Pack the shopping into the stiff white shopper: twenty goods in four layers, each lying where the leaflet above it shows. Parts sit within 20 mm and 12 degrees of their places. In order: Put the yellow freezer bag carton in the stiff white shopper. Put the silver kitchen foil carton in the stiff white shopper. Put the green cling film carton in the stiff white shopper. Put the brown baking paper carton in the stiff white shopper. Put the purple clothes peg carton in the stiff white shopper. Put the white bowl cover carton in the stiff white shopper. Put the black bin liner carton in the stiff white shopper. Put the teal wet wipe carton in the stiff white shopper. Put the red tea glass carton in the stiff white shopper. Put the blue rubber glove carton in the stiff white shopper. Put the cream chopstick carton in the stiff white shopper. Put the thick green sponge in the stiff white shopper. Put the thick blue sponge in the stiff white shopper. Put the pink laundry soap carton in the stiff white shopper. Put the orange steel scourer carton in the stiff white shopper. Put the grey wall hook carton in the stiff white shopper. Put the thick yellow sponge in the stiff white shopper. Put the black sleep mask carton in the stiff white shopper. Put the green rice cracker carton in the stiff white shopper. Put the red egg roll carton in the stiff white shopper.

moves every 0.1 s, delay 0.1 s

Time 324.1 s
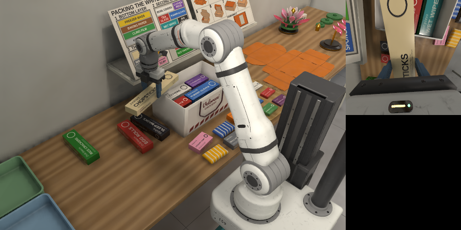C541 R481688508503600504582500443059e534594438

R535500547500511500500
R531499541501510499500
R524500532501508499500
R515499519501505500500
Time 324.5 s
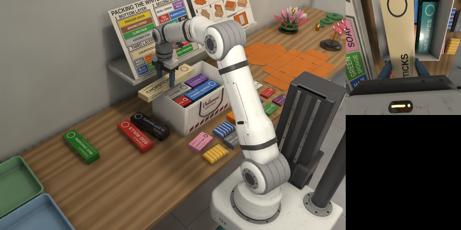C541 R497688528503600503572500431059e539600450

hold
hold
hold
R500499500
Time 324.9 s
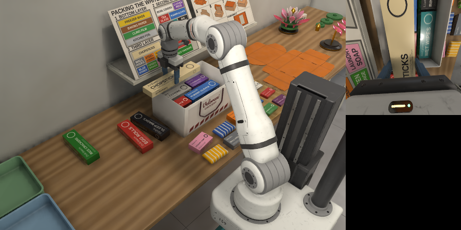C541 R499688531503600504570500428059e539600451

B499500500
R500499500 B493500499
B483500496
B472500493
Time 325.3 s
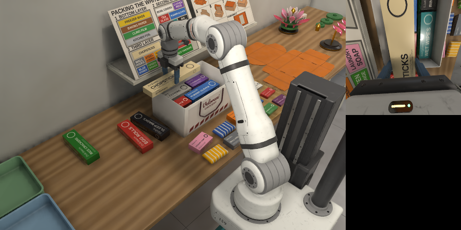C541 R500688532503600504570500428059e540600452

B464500490
B461501487
B463501485
B470501486
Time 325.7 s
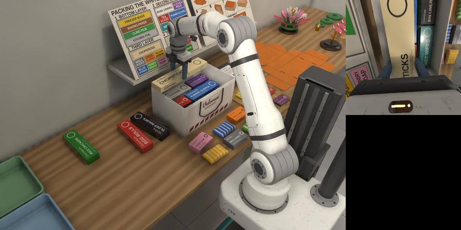C541 R510688542503600504569500428059e549600461

B481502490
R498499498500500499500
R498499498
hold
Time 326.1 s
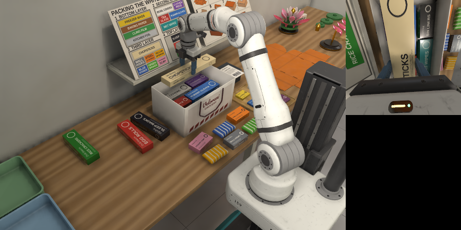C541 R519688550503600503568500427059e556600468

hold
hold
hold
hold
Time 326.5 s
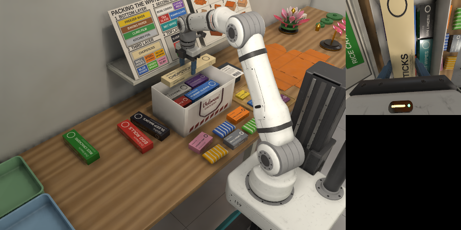C541 R519688549504600503568500427059e556601468

hold
R497508504 B500500500
R495519508500501500500
R495536507
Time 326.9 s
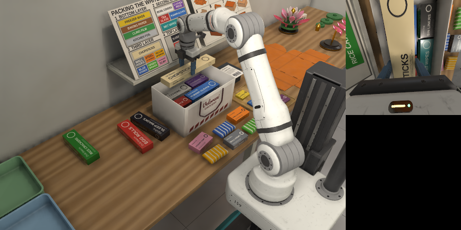C541 R518690550504600504568500427059e556601469

R498546503
R500549500
R500544500
R500533500
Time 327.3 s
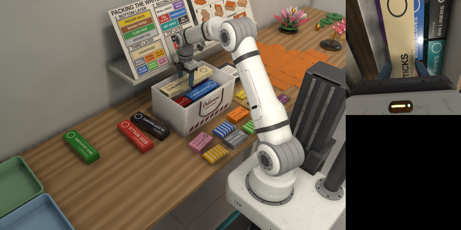C541 R517708552504600503567500426059e553607475

R500521499
R500510499
R500504499
R500501500
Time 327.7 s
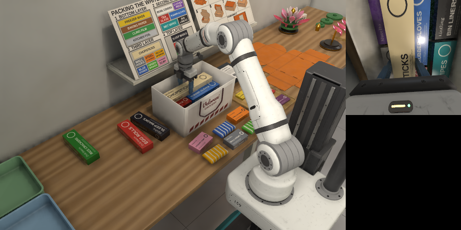C541 R517716552504600503567500426059e551611478

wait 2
R500501500
R500503500500500500514
R500503500500500500508
hold
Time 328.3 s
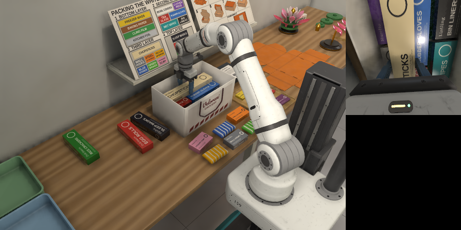C541 R517717552504600503567500426066e551611478

hold
R500498500
R500490500
R501479499
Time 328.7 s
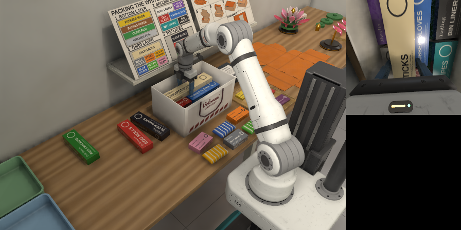C541 R517717552504600503567500426067e551612478

R505465495
R511458491500500500506
R523458484
R536465478500499500500
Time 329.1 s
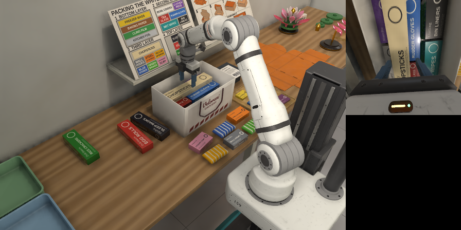C541 R522701548504600503567500426073e556602471

R546477474499499500497
R552488473
R554496473499499500500
R554499473
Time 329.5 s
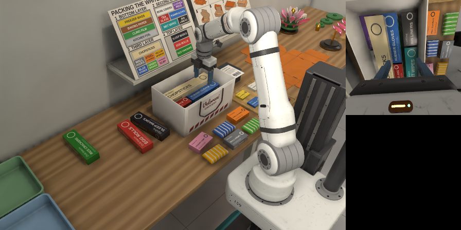C541 R539695539503600503568500427070e565594462

R554499473499499501500
R554500473
R554502473
R554505473499499500500
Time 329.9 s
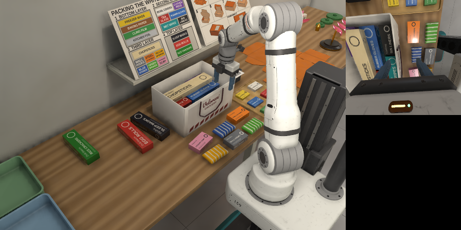C541 R561695528502600502569501428070e575586452

R552511474
R551518475499499500500
R546528477499499500500
R540536480499499500500
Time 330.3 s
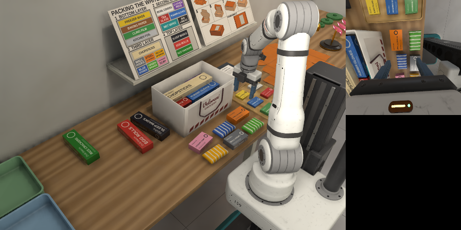C541 R582700518501600502570501428070e583583445

R530546484499499500500
R520550489499499500500
R511544494
R505532497
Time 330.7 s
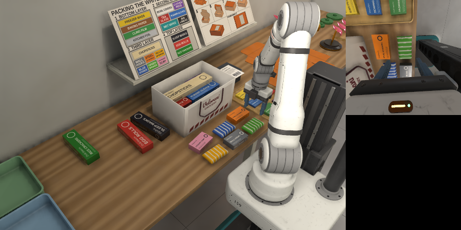C541 R593719512500600500571500430070e588586453

R501517499
R500507499500500500500
R499502500
hold
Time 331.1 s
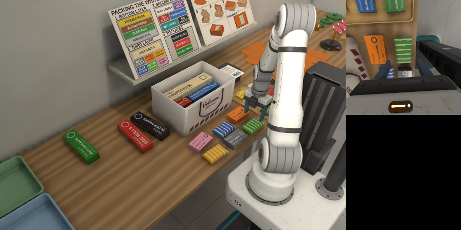C541 R593725512500600500571500429070e589590460

hold
R500499500
hold
R502504501
R504513503500501500500
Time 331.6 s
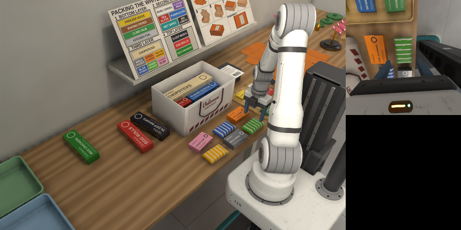C541 R593725512500600500571500429070e589590460

R506524505500502500500
R507532506500502500500
R506532504500502500500
R503526502
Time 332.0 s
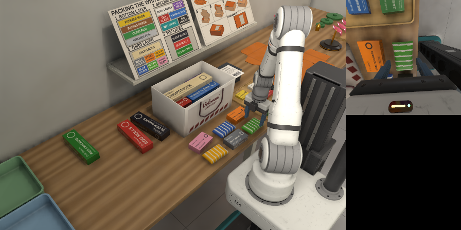C541 R596736514500600500569500428070e591595467

R500516500
R499507500
R500502500
hold
